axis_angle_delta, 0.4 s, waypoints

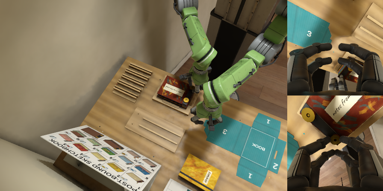R 283 33 72, 0 -1 -100, -52 -85 0, 18, tips 18 -16 146, 18 18 146, -18 4 146, -18 -7 146. L 416 166 118, 0 0 -100, 61 -79 0, 12, tips 18 14 131, 18 -14 131, -18 -14 131, -18 14 131. Base. Camera 779 252 1014, -28 -36 -89, -66 75 -9

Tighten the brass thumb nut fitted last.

right position: 0.6 0.5 0.0; rotation: 0.00 0.00 -1.00 24.5; gripper: 0.4; thumb: 0.0 0.8 -0.3; index: 0.0 -1.0 -0.4; middle: 0.0 -1.1 -0.5; ring: 0.0 1.0 -0.5
left position: 0.0 0.1 0.0; rotation: -0.89 -0.26 -0.38 0.3; gripper: 1.2; thumb: 0.0 0.1 0.0; index: 0.0 0.0 0.0; middle: 0.0 0.0 0.0; ring: 0.0 0.0 0.0
base: 0.0 0.0 0.0
